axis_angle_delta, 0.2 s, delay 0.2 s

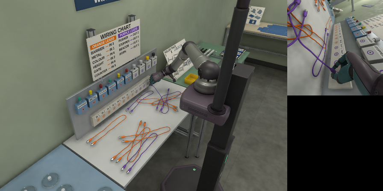R 618 -259 80, 59 11 -80, 16 96 24, 3, tips 12 34 124, 16 57 126, 6 45 62, -11 44 56, -22 42 51. Base. Camera -253 1022 1055, 49 -66 -58, -80 -59 0

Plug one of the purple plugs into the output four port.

position: -0.1 -0.2 0.2; rotation: -0.02 0.86 0.52 4.5; gripper: 0.0; thumb: 0.1 1.4 -0.4; index: 0.2 -1.4 -0.5; middle: 0.0 0.0 0.0; ring: 0.0 0.0 0.0; little: 0.0 0.0 0.0
base: 0.0 0.0 0.0
